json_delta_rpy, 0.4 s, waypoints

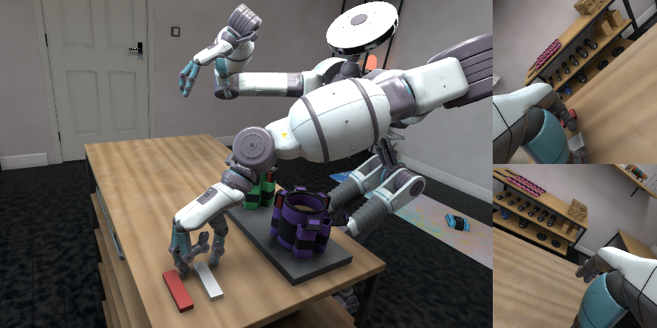R 732 19 259, 0 0 -100, 100 0 0, 119, tips 21 -13 152, 30 130 154, 6 130 155. L 856 549 21, -3 17 -99, -98 -20 0, 23, tips 22 -28 153, 22 -88 154, 9 -55 83. Camera 980 1054 463, -34 -86 -39, -94 33 10

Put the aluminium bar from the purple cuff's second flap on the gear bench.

{"right": {"position": {"x": 0.1, "y": 0.0, "z": -0.1}}, "left": {"position": {"x": 0.1, "y": 0.1, "z": -0.4}, "rotation": {"roll": 0.0, "pitch": 0.1, "yaw": 0.0}, "thumb": {"thumb_x": -0.1, "thumb_y": -2.8, "thumb_z": 0.5}, "index": {"index_x": -0.4, "index_y": -5.6, "index_z": 0.7}, "middle": {"middle_x": 0.0, "middle_y": 0.3, "middle_z": 9.6}}}
